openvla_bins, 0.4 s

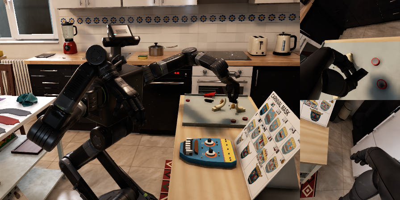R -70 56 901, 3 94 34, 82 17 -54, 96, tips 15 -12 123, 21 106 124, 4 106 125, -13 107 122, -28 104 102. L 457 -7 1493, 3 94 34, -82 22 -53, 9, tips 15 -36 124, 24 -60 125, 6 -59 125, -10 -42 56, -22 -42 51. Base. Camera 651, -3 -94 -34

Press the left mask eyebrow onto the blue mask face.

128 128 128 128 128 128 255 128 128 128 128 128 128 128 128 128 128 128 128 128 128 128 90 166 58 130 182 148 0 128 128 128 128 128 128 128 128 128 128 128 128 128 128 128 128 128 128
